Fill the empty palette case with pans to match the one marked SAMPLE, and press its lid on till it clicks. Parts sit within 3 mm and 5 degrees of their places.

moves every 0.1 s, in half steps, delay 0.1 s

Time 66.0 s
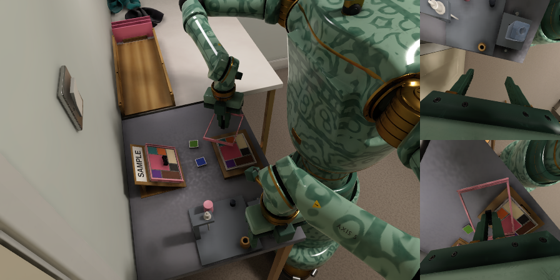C549 R505671411500600501596501472010e483601478 L527657312499600500597501526070e583598268

R521502457498460500500
R521502459498462500500
R523504461500462500500
R521508461500462500500
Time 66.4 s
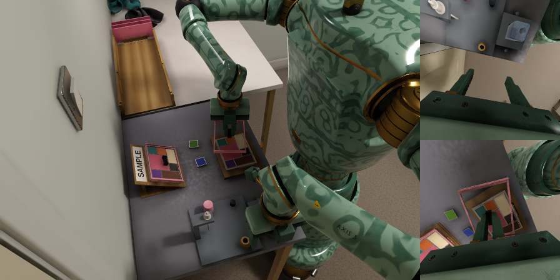C549 R509672402499600501600501501010e481601467 L527657312499600500597501526070e583598268

R517514467500466500500
R511522478498476500500
R506520488498486500500
R504510496
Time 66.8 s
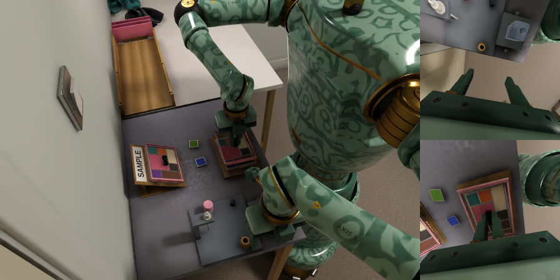C549 R512675395499600501597501525010e481601458 L527657312499600500597501526070e583598268

hold
R502498502500500500500
hold
R500504500
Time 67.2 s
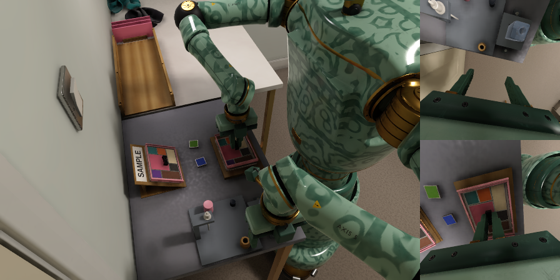C549 R513676395499600500596501527010e481602457 L527657312499600500597501526070e583598268

R498512500
R500514500
R500510500
R502506500
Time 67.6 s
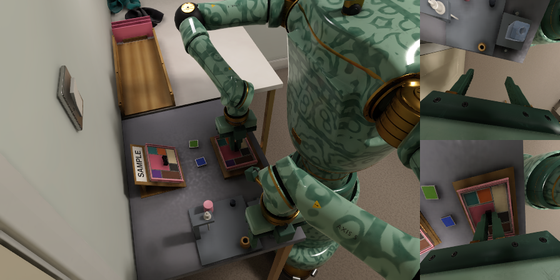C549 R512679395499600500596501527010e481603457 L527657312499600500597501526070e583598268

R502506500
R502506500
R500508500
R500510500
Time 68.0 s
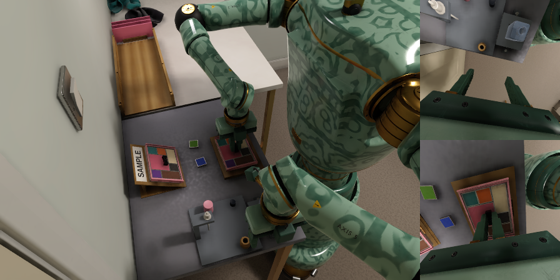C549 R512680394499600500596501527010e481604456 L527657312499600500597501526070e583598268

R500512500
hold
hold
R502508500
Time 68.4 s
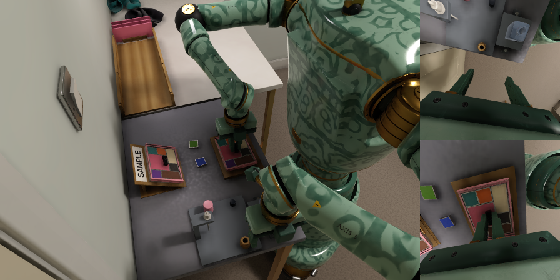C549 R512680394499600500596501527010e481604456 L527657313499600500597501526070e583598268

R502504500
R500502500
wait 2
R500502500500500500520
hold
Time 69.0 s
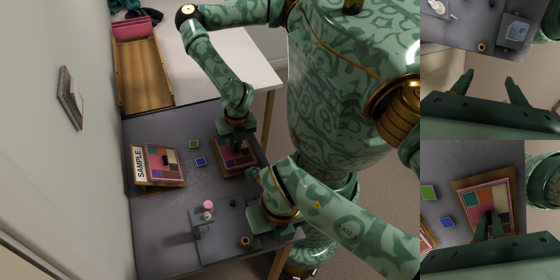C549 R512680394499600500596501527010e481604456 L527657312499600500597501526070e583598268

hold
R502498500
R502488500
R500470502
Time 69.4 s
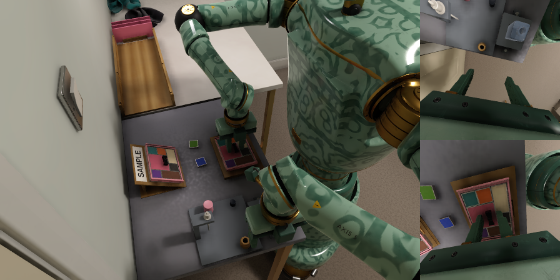C549 R512680394499600500596501527030e481605456 L527657312499600500597501526070e583598268

R498452514
R499436530
R497432544
R496440554
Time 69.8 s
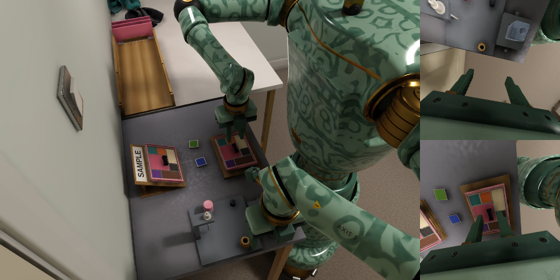C549 R512669398499600500596501527030e481598460 L527657312499600500597501526070e583598268

R496454556
R498468548
R499480532
hold
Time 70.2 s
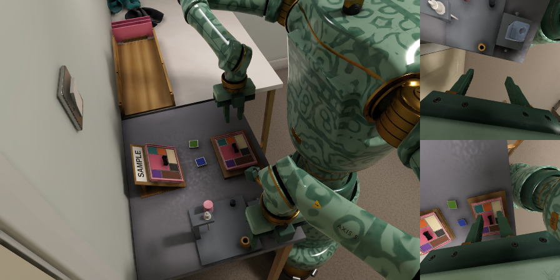C549 R511660409499600500596501527030e482591473 L527657313499600500597501526070e583598268

hold
R500500500
hold
hold
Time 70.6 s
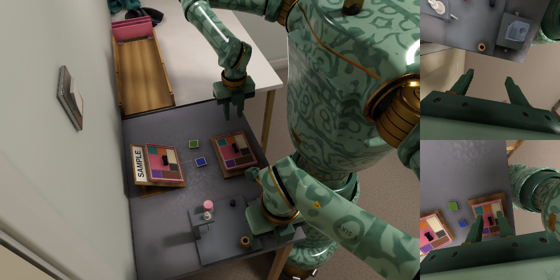C549 R511660410499600500596501527030e483591475 L527657312499600500597501526070e583598268

hold
hold
hold
hold
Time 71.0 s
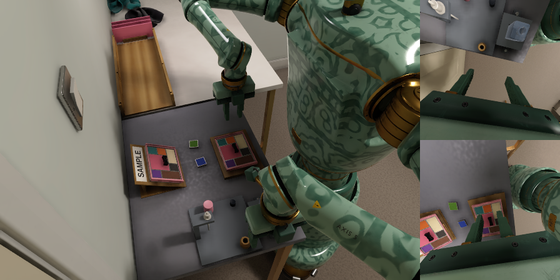C549 R511660410499600500596501527030e483591475 L527657312499600500597501526070e583598268

hold
hold
hold
hold
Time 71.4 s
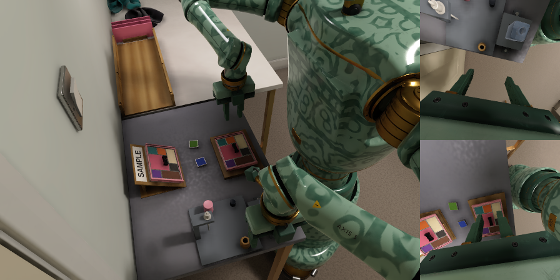C549 R511660410499600500596501527030e483591475 L527657312499600500597501526070e583598268

done
